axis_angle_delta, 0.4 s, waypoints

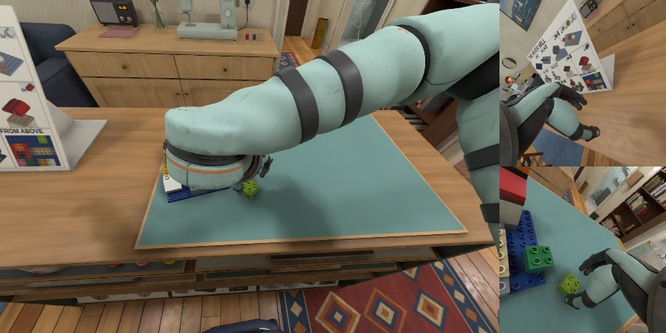R 459 -58 47, 0 0 -100, 69 -72 0, 48, tips 13 9 104, 18 69 105, 4 69 105. L 437 322 151, 0 0 -100, -77 -64 0, 44, tips 12 -11 104, 18 -67 105, 3 -67 105. Base. Head -9 32. Camera 250 -12 347, 63 -13 -77, -14 -99 5

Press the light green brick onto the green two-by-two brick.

right position: 0.0 0.0 -1.8; rotation: 0.85 -0.51 0.12 0.1; gripper: 4.9; thumb: 0.0 0.0 0.0; index: 0.0 0.1 0.0; middle: 0.0 0.1 0.0
left position: 0.0 0.0 0.0; gripper: 4.4; thumb: 0.0 0.0 0.0; index: 0.0 0.0 0.0; middle: 0.0 0.0 0.0
base: 0.0 0.0 0.0
